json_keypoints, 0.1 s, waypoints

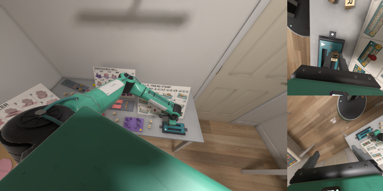R 407 -412 494, 0 0 -100, 0 100 0, 110. L 497 0 54, 0 0 -100, 93 37 0, 23. Base. Head 29 52. Camera 122 34 823, 54 30 -78, 48 -88 0
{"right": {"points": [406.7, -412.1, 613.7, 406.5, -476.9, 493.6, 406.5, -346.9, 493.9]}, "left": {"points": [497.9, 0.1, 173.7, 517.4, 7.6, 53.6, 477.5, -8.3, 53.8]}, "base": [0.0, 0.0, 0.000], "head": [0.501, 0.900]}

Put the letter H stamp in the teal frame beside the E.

{"right": {"points": [406.3, -411.3, 614.2, 406.3, -476.2, 494.1, 406.2, -346.2, 494.2]}, "left": {"points": [496.7, 0.7, 170.0, 505.8, 4.3, 50.0, 487.3, -3.3, 50.0]}, "base": [-0.1, -0.1, 0.000], "head": [0.493, 0.899]}
